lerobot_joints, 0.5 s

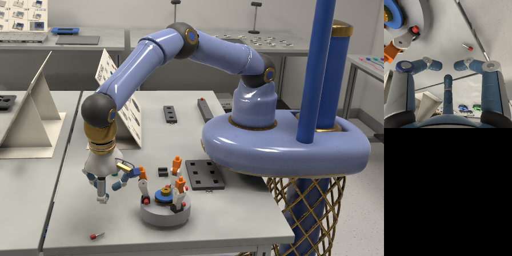R joints -28 63 28 57 -35 80 35, 518 335 935, -3 -27 -96, 93 35 -13, 26, tips 0 -21 133, 18 11 133, -18 11 133. Torso joints 591. Base. Camera 470 1318 1526, -15 -91 -39, -99 14 4
{"j1.pos": -28.1, "j2.pos": 62.6, "j3.pos": 28.1, "j4.pos": 56.7, "j5.pos": -34.9, "j6.pos": 80.1, "j7.pos": 34.5, "grip.pos": 18, "thumb_x.pos": 0.0, "thumb_y.pos": -20.7, "thumb_z.pos": 132.9, "index_x.pos": 18.0, "index_y.pos": 10.6, "index_z.pos": 132.7, "middle_x.pos": -18.0, "middle_y.pos": 10.8, "middle_z.pos": 132.9, "t1.pos": 591.1, "forward.pos": 0.0, "left.pos": 0.0, "turn_left.pos": 0.0}

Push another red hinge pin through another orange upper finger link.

{"j1.pos": -24.5, "j2.pos": 66.3, "j3.pos": 35.4, "j4.pos": 55.1, "j5.pos": -40.4, "j6.pos": 77.7, "j7.pos": -11.0, "grip.pos": 18, "thumb_x.pos": 0.0, "thumb_y.pos": -20.6, "thumb_z.pos": 132.2, "index_x.pos": 18.0, "index_y.pos": 10.7, "index_z.pos": 132.8, "middle_x.pos": -18.1, "middle_y.pos": 10.7, "middle_z.pos": 132.5, "t1.pos": 591.1, "forward.pos": 0.1, "left.pos": 0.0, "turn_left.pos": 0.0}
